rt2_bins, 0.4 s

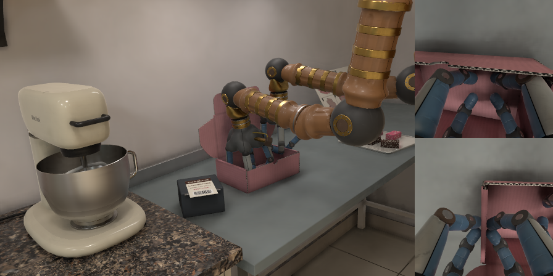R 559 -18 928, 0 -3 -100, 77 64 -2, 14, tips 0 -18 173, 16 3 171, 3 15 172, -15 -4 172. L 560 138 885, -3 -19 -98, -63 76 -13, 41, tips 0 30 179, 30 0 179, 0 -30 179, -30 0 179. Base. Camera -216 995 1351, 73 -63 -27, -67 -74 -8

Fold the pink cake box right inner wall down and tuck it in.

0 129 133 152 132 129 128 244 128 128 128 128 128 127 128 128 128 128 128 127 128 128 128 128 128 128 196 128 128 128 128 128 128 128 128 128 128 128 128 128 128 128
